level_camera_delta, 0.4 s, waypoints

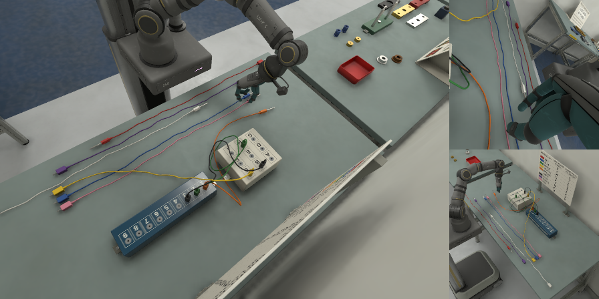R 128 598 524, 7 100 -1, -98 7 16, 11, tips 13 22 104, 13 56 105, 5 37 62. Base. Camera 747, 8 87 48, 100 -10 0

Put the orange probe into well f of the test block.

R525529535537547490501t500500500i501500500m500500500 B500500500
